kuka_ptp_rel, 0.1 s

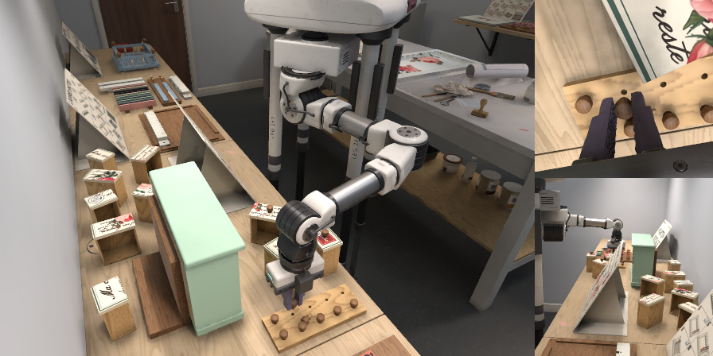R joints -72 91 93 97 90 86 100, 726 209 57, 0 0 -100, -82 57 0, 16. Torso joints 669. Base. Camera 1205 406 718, -73 -40 -55, -48 88 0

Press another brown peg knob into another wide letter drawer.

PTP_REL {A1 -0.04, A2 1.06, A3 -1.09, A4 -0.01, A5 -1.19, A6 0.95, A7 0.04}
GRIP(0.4)
